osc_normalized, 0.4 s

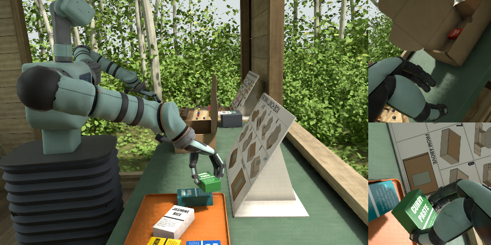R 476 -430 97, 6 -25 -97, 96 27 -1, 40, tips 13 13 105, 18 65 105, 3 65 105. L 332 438 140, 16 -7 -99, -89 42 -17, 32, tips 13 -17 105, 17 -62 106, 4 -62 105. Base. Camera 363 -1159 434, 8 97 -24, 99 -10 -6

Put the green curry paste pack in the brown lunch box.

[0.071, 0.597, -0.003, -0.007, -0.006, 0.304, 0.39, 0.000, 0.000, 0.000, 0.000, 0.000, 0.000, 0.000, 0.000, 0.000, -0.001, 0.000, 0.003, 0.000, 0.000, 0.000, 0.21, 0.000, 0.000, 0.000, 0.000, 0.000, 0.000, 0.000, 0.000, 0.000, 0.000, 0.000, 0.000]
